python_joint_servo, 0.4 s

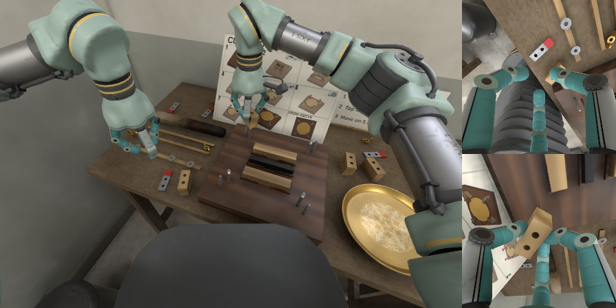R joints 95 13 -80 76 -138 130 82, 562 -51 940, 4 -5 -100, -41 91 -7, 17, tips 0 -25 146, 6 11 141, -6 11 141. L joints 98 45 -77 119 -123 129 8, 416 203 954, 0 0 -100, 94 -35 0, 33, tips 0 25 146, 21 -12 146, -21 -12 147. Torso joints 256. Base. Head 0 49. Camera 105 1 1288, 66 0 -75, 0 -100 0
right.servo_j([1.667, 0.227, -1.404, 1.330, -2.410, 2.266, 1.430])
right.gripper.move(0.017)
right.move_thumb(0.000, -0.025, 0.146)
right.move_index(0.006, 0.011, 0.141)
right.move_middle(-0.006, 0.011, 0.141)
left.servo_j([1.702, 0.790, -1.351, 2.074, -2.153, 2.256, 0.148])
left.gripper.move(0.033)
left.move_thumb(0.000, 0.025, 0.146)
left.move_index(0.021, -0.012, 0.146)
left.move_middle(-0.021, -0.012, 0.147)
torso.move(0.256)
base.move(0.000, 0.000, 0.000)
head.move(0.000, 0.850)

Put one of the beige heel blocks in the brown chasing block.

right.servo_j([1.645, 0.233, -1.403, 1.339, -2.416, 2.250, 1.441])
right.gripper.move(0.003)
right.move_thumb(0.000, -0.001, 0.135)
right.move_index(-0.006, -0.003, 0.131)
right.move_middle(0.006, -0.003, 0.131)
left.move_middle(-0.022, -0.012, 0.147)
